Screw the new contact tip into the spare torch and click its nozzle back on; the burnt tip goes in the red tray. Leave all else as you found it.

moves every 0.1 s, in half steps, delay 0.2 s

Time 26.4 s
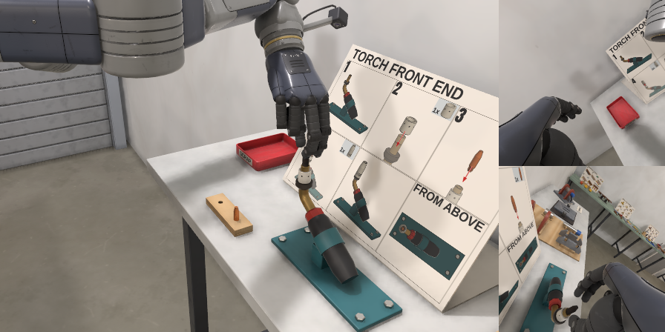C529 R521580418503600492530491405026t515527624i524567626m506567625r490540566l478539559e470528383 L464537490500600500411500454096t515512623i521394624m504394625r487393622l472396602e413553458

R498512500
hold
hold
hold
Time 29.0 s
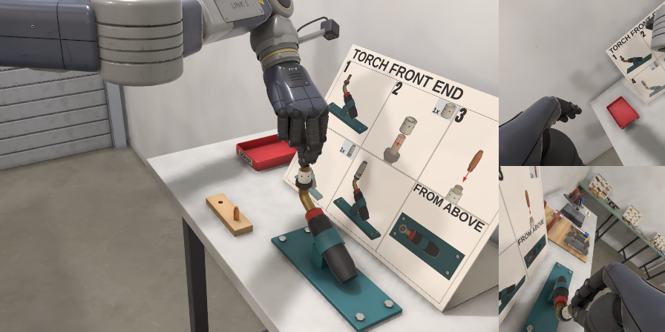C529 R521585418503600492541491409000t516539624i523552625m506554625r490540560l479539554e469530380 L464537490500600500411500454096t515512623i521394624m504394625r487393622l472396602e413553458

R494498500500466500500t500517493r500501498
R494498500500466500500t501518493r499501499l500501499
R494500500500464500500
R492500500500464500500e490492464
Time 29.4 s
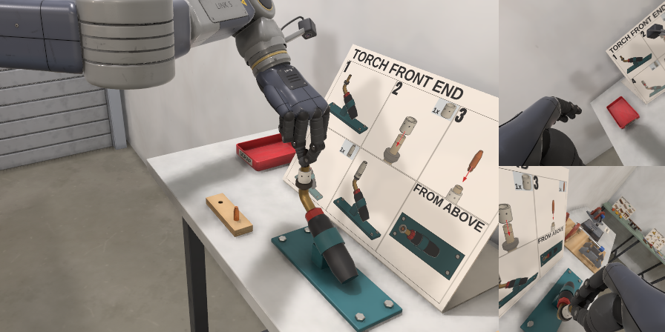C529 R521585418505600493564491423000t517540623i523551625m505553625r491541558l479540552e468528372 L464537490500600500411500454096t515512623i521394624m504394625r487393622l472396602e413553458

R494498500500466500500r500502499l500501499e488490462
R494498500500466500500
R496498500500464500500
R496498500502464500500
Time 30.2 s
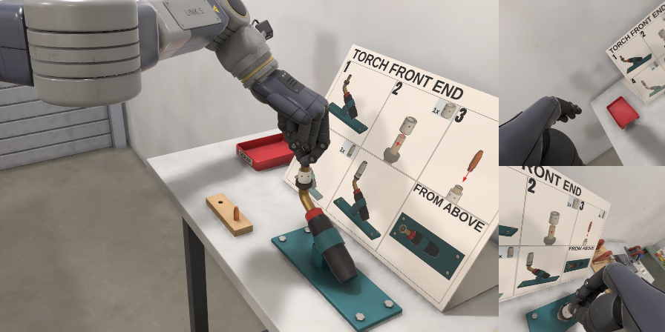C529 R521585418508600497594491467000t520541623i523553626m505550624r490543556l478542551e463525355 L464537490500600500411500454096t515512623i521394624m504394625r487393622l472396602e414554458

R496496498500464500500t496509496i498493497m500496498
R496496498500466500500t496510496i498493497
R496496498500466498500t496512495i497492497m500495497e482500472
R498498498500466498500t497513494i497491496
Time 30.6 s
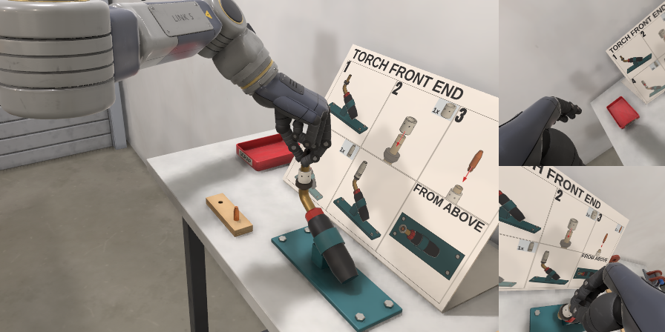C529 R520585418508600499599492493000t521542623i524551625m505550624r490543556l478542551e459526347 L464537490500600500411500454096t515512623i521394624m504394625r487393622l472396602e414554458

R498498500502466500500t497514494i497490496m500494497
R498498500502466500500i497489495m500494496
R498498500500464500500t497514494e486496484
R498498502500466500500i497490496m500494497
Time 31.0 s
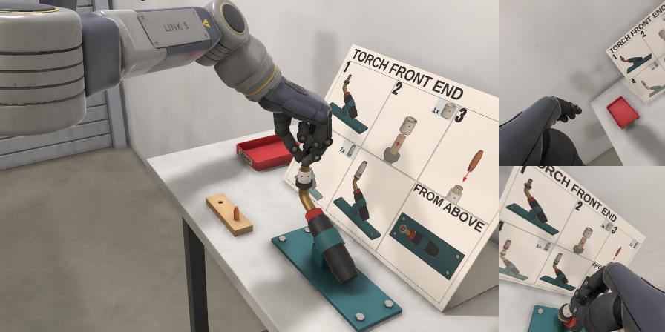C529 R520585418508600502598491519000t521543622i524550625m505549623r490543556l478542551e455526341 L464537490500600500411500454096t515512623i521394624m504394625r487393622l472396602e413553458

R498496502500472500500
R498496500500480500500
R498496500500490500500
hold
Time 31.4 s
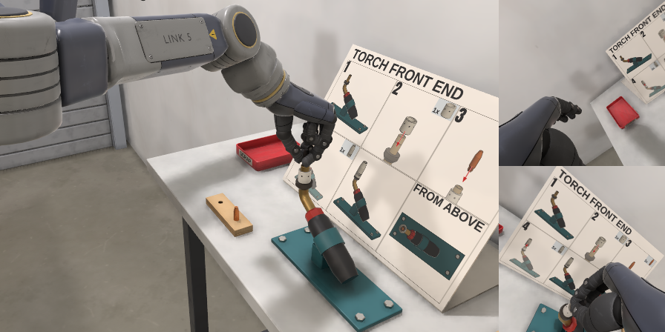C529 R520585418508600504591492541000t521543622i525552626m505547623r490543556l478542551e452526337 L464537490500600500411500454096t515512623i521394624m504394625r487393622l472396602e413553458

hold
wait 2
Rt495508497i497494497m501500499r500499502l500499501
Rt494496500i499503499m501510501r500499504l501498505
Rt494488502i500511500m501516502r500497507l501498508
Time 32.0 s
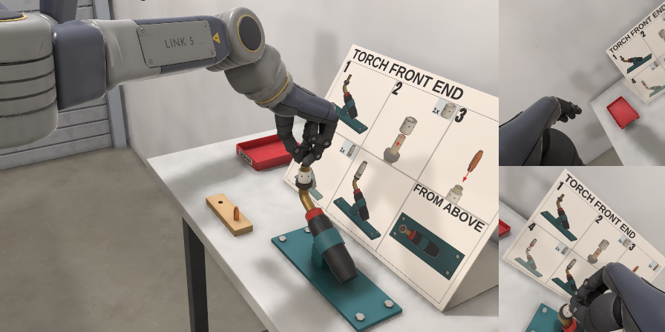C529 R520585417507600504588492547000t521543622i525552626m505547623r490543556l478542551e451526337 L464537490500600500411500454096t515512623i521394624m504394625r487393622l472396602e413553458

Rt494487502i501511500m501516503r500498507
Ri500509500m501515503r500499505l500499504
Rt499496501i499503500m500506501r500500502l500500502
Ri499500500m500501500r500500502
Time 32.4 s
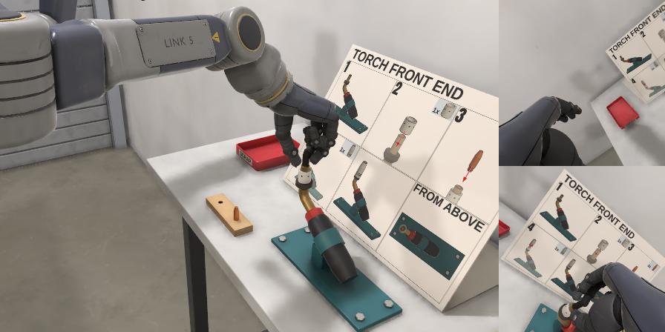C529 R520585417507600504588492546012t516534624i525561626m506560624r490540563l479540558e451526337 L464537490500600500411500454096t515512623i521394624m504394625r487393622l472396602e413553458

Rm500498500l500500501
hold
hold
R500498500m500499500
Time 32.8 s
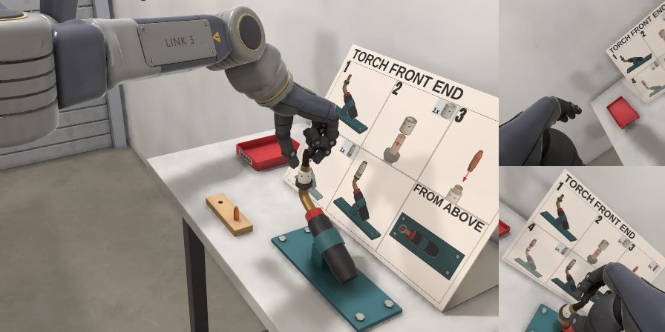C529 R520585417507600504588492547020t515530625i524564625m506565625r490540566l478539560e451526337 L464537490500600500411500454096t515512623i521394624m504394625r487393622l472396602e413553458

R502496500
R502496498
R502496496
hold
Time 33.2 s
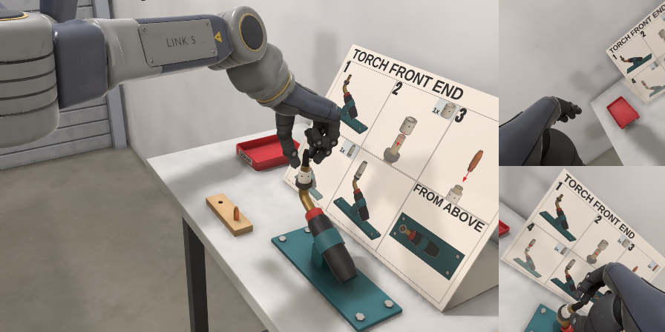C529 R521585417507600504588492547019t515530625i524564625m506563625r490540566l478539560e451526337 L464537490500600500411500454096t515512623i521394624m504394625r487393622l472396602e413553458

R498498500
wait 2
Rt500506500i500495500m500495500
hold
Rt500507500i500494500m500495500
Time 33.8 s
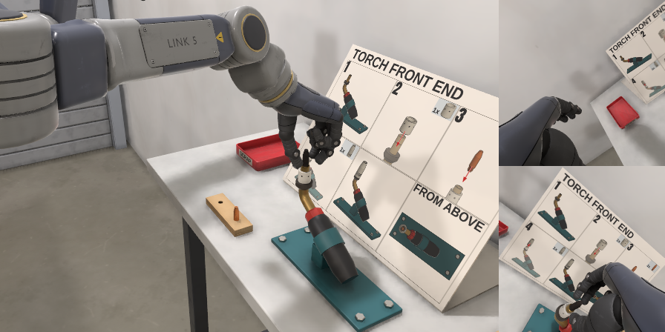C529 R522584417507600504588492547019t515530625i524564625m506563625r490540566l478539560e451526337 L464537490500600500411500454096t515512623i521394624m504394625r487393622l472396602e413553458

Rt500506500i500494500m500495500
Rt500506500i500494500m500495500
Rt500501500i500499500m500494500
Rt500505499i499497499m500499500
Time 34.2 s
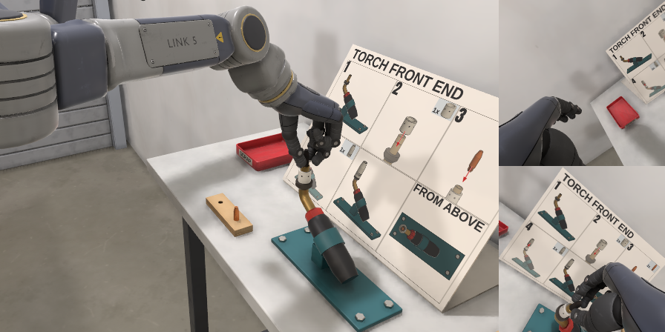C529 R522584417507600504588492547006t515536625i524557626m506557626r490540566l478539560e451526337 L464537490500600500411500454096t515512623i521394624m504394625r487393622l472396602e413553458

Rt502515495i498492497m499496497r500501498l501500498
Rt503526490i497487495m499492495r500500497l501500497
Rt504531485i496484493m499489493
Rt505529486i496483493r500500497l501500497
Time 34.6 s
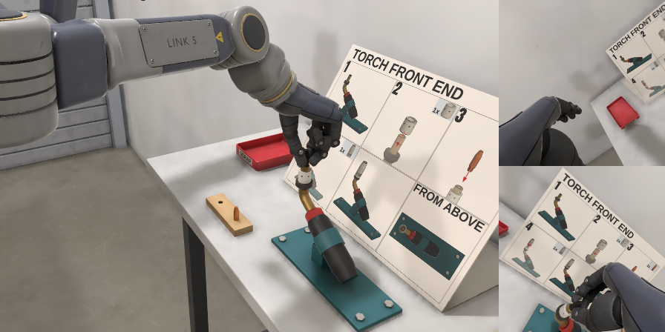C529 R522584417507600504588492547002t514538625i524556626m506553625r490540566l479539560e451526337 L464537490500600500411500454096t515512623i521394624m504394625r487393622l472396602e413553458

Rm500493496r500500497
Ri496482492r500500497l500500498
Rt505528487m499494497r500500497l500500498
Rl500500498
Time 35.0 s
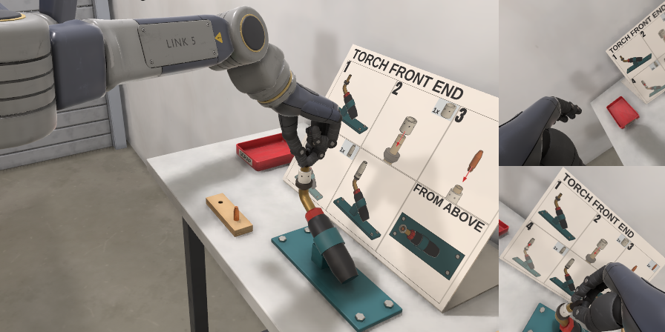C529 R521585416507600504588492546000t514541624i525556626m507548622r490540561l479539556e451526337 L464537490500600500411500454096t515512623i521394624m504394625r487393622l472396602e413553458

R500498502500496498500r500501497l500501498
R500498500500488498500
R502498500500480500500
R502500500500472500500r499501499l500501498
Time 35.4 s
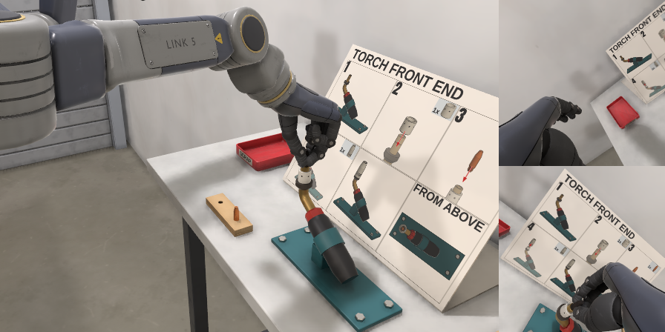C529 R521585417507600504587492549000t513540624i523557626m505548622r490540558l479540553e451526337 L464537490500600500411500454096t515512623i521394624m504394625r487393622l472396602e413553458

R502500500500468500500e498514496
R502498502500466498500
R502498502500464498500r500501499l500501499
R500498504500464500500
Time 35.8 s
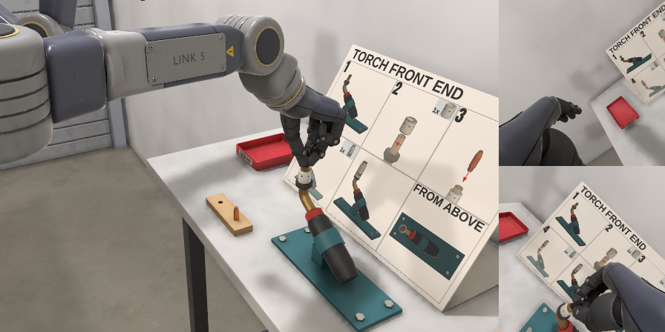C529 R521585417506600505575492566000t514540624i522557626m505547622r490541557l478541551e450529336 L464537490500600500411500454096t515512623i521394624m504394625r487393622l472396602e413553458

R500498504500466500500
R500498506502466500500
R498498506502464500500e512524518
R498498506502464500500
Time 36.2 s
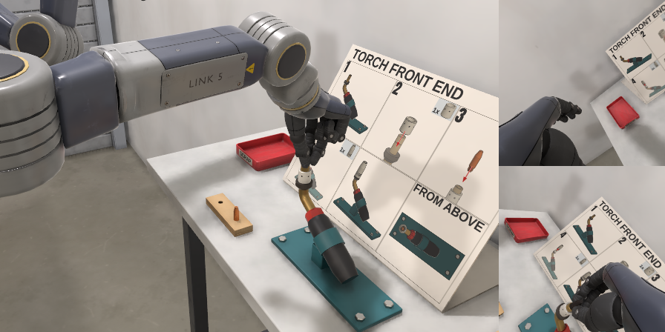C529 R522585417504600507556492583000t515540625i522557626m505546622r490542556l478542551e451535337 L464537490500600500411500454096t515512623i521394624m504394625r487393622l472396602e414553458

R498498508500464498500t503528487r500501500
R498496508500464498500
R498496508502464500500
R496498508502464502500e524502534
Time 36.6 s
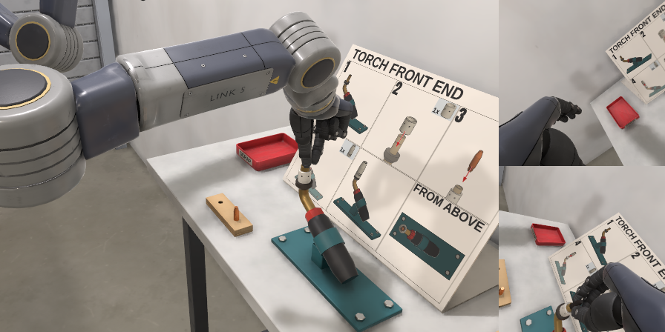C529 R522584417503600508532492594000t516540625i522558626m505545621r490543556l478542551e453539340 L464537490500600500411500454096t515512623i521394624m504394625r487393622l472396602e413553458

R494496508500464500500
R492496506500464500500t503526488i498481492
R492498506500464500500
R490498506500464500500t504527487i497483493
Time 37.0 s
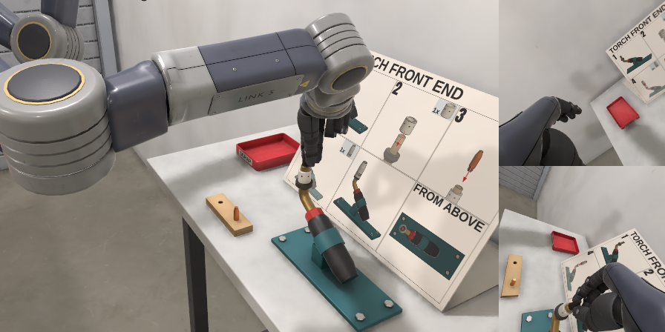C529 R523585417501600509507491599000t514541624i522557626m505546621r490543556l478542551e457540347 L464537490500600500411500454096t515512623i521394624m504394625r487393622l472396602e414553458

R488498500498468500500
R488496496498474500500
R490496496500484502500i498486494
R490498496500492502500
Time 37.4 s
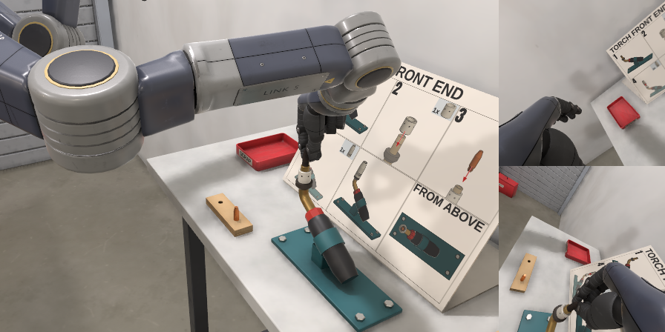C529 R523585419499600509483491598000t515548622i522553625m505548622r490543556l478542551e462540355 L464538491500600500411500454096t515512623i521394624m504394625r487393622l472396602e413553458

hold
hold
Rt503520490i498486494
Rt502511494i499493496m501499499r500499502l500499501
Rt501493500i500505499m501510502r500497504l501498505
